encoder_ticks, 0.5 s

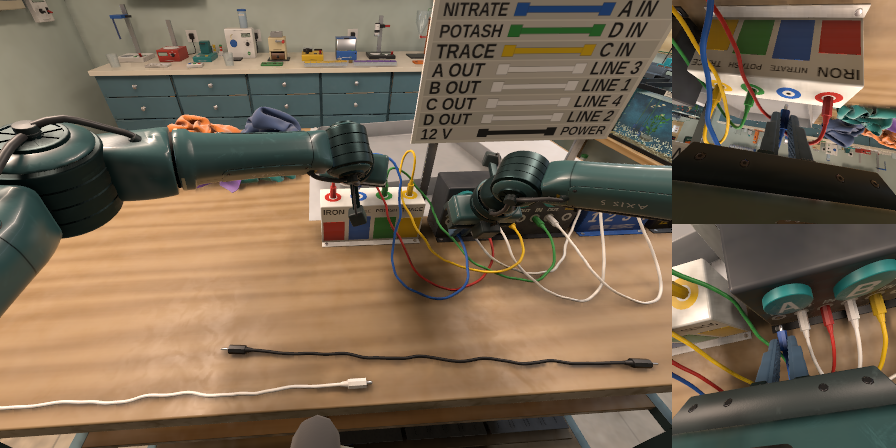R joints 102 55 -113 101 -112 56 -124, 567 -282 911, 50 -1 -86, 0 -100 1, 12. L joints 96 4 -100 75 -129 58 72, 637 -80 996, 74 -20 -64, 26 97 0, 12. Torso joints 360. Base. Camera 115 -5 1300, 78 -4 -62, -6 -100 0
3204,2670,757,3200,777,2681,632,12,3144,2096,909,2898,585,2710,2863,12,360,0,0,2048

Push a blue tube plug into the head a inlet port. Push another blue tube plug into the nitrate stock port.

3199,2658,762,3173,798,2675,613,0,3135,2097,904,2902,572,2707,2873,0,360,0,0,2048
